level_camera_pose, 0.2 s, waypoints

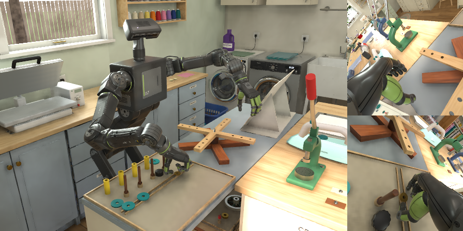R 5 646 1024, 0 100 0, 94 0 35, 21, tips 17 22 106, 17 72 107, 6 44 74, -10 40 66, -22 39 60. L 340 508 1346, 0 100 0, -57 0 82, 65, tips 15 -7 125, 21 -86 125, 4 -86 126, -12 -87 122, -27 -89 109. Base. Camera 663, -1 36 93, 100 2 0
R501662506500600500594500535021t500500500i500500500m500500500r500500500l500500500 L585627587500600500443500582065t500500500i500500500m500500500r500500500l500500500 B500500500

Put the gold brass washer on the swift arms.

Lm500499499l499500500
